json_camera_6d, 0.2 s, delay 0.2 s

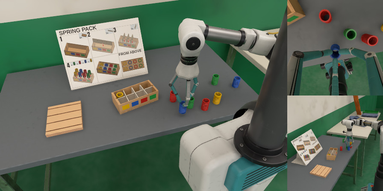R 168 26 907, 3 74 67, 88 29 -37, 18, tips 0 -14 198, 14 9 198, -14 8 198. Base. Camera 713, -3 -74 -67
{"arm": {"position": [0.168, 0.026, 0.907], "rotation": [0.466, -0.605, 0.646, 0.884, 0.290, -0.367], "gripper": 0.018, "thumb": [0.000, -0.014, 0.198], "index": [0.014, 0.009, 0.198], "middle": [-0.014, 0.008, 0.198]}, "base": [0.000, 0.000, 0.000]}

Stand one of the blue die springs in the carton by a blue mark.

{"arm": {"position": [0.111, -0.029, 0.891], "rotation": [0.377, -0.629, 0.680, 0.926, 0.230, -0.300], "gripper": 0.004, "thumb": [0.000, -0.005, 0.195], "index": [0.001, 0.001, 0.193], "middle": [-0.002, 0.001, 0.193]}, "base": [0.000, 0.000, 0.000]}
